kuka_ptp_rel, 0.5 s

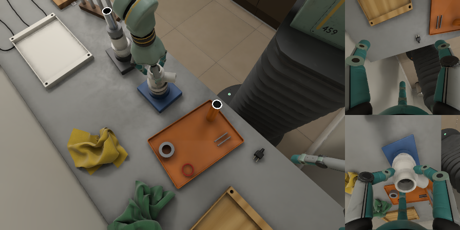R joints 93 72 -87 107 -124 114 59, 429 -413 997, 0 4 -100, -47 88 4, 49, tips 0 -27 145, 31 17 146, -30 17 146. L joints 110 27 -90 98 -111 118 -58, 477 105 1120, 0 0 -100, 0 -100 0, 142, tips 0 82 147, 71 -41 147, -71 -41 147. Torso joints 380. Base. Camera 657 -152 1511, -26 -22 -94, -59 81 -3

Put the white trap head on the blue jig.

R: PTP_REL {A1 -2.52, A2 0.75, A3 3.12, A4 1.04, A5 -0.91, A6 0.29, A7 20.76}
R: GRIP(33.4)
